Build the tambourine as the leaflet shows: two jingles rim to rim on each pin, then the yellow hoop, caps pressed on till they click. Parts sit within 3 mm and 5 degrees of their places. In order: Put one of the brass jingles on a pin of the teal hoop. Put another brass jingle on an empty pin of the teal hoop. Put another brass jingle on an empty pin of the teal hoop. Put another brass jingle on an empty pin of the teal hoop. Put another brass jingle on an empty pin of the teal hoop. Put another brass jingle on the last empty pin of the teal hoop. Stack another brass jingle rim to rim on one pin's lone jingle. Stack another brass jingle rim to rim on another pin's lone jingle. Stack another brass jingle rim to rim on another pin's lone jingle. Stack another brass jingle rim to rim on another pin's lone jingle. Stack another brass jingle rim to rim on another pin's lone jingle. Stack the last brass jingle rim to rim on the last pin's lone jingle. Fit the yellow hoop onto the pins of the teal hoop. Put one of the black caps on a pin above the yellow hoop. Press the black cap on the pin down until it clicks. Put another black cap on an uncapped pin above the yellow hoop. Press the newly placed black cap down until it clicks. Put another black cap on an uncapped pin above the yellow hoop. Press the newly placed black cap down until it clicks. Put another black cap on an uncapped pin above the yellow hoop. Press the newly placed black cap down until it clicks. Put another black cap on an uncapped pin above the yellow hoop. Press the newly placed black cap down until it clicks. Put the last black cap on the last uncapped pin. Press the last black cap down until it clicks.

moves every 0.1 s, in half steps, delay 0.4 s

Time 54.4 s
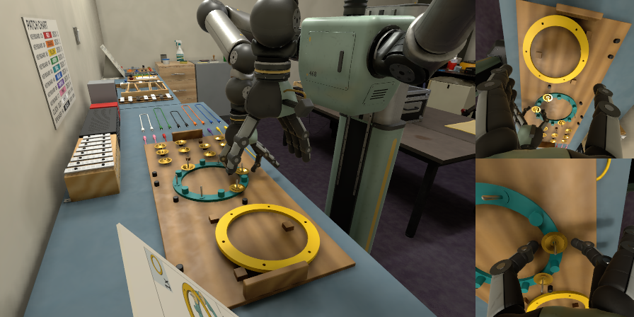C526 R505597431503600500598497519053t500464645i523602630m500535646r477602630e483493495 L516556366500600500410500457126t500576645i523426647m500426647r477426647e588470353

R501480503
R500472504
R501462503
R500456504
R486460517
R475470531
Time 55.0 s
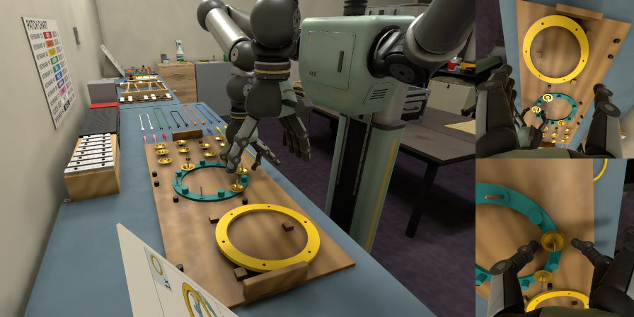C526 R505595431503600500598497519053t500464645i523602629m500535646r477602629e483492495 L516557366500600500410500457126t500576645i523426647m500426647r477426647e588470353

R461484542e489484543
R453492551
R448498555
R444502557
